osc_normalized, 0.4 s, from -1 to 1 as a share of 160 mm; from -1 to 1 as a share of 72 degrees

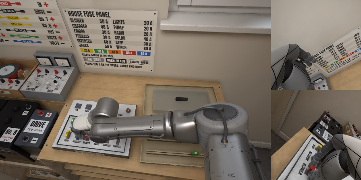R 553 52 57, 4 6 -100, 8 100 6, 1, tips 17 41 134, 26 58 135, 6 58 136, -11 47 60. L 688 70 619, 0 0 -100, -100 0 0, 104, tips 9 10 133, 25 -112 135, 7 -113 135, -11 -113 131. Base. Camera 257 -187 711, 65 4 -76, 2 -100 -3

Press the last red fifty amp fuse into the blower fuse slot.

[0.005, -0.001, -0.033, 0.000, 0.000, 0.000, 1.00, 0.000, 0.000, 0.000, 0.000, 0.000, 0.000, -0.001, -0.007, -0.003, 0.000, 0.000, 0.000, 0.000, 0.000, 0.000, 0.000, 0.000, 0.000, -1.00, 0.000, 0.000, 0.000, 0.000, 0.000, 0.000, 0.000, 0.000, 0.000, 0.000, 0.000, 0.000, 0.000, 0.000, 0.000]
